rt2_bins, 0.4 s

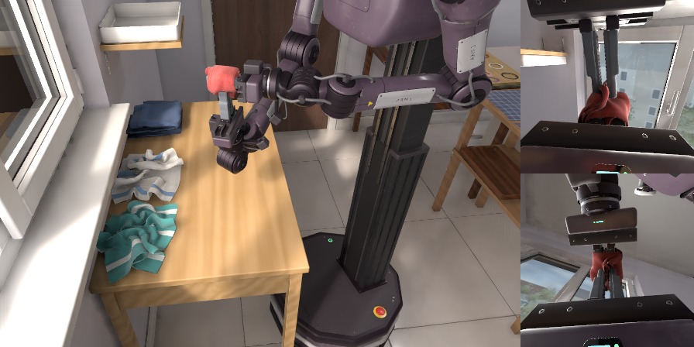R 411 -24 1154, 8 9 99, -59 -80 12, 7. L 432 -34 1189, 80 -60 -4, 61 79 4, 7. Base. Camera 633 753 1577, -29 -72 -64, -93 37 0

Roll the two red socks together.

0 128 128 128 128 128 128 241 123 131 129 128 128 128 235 128 128 128
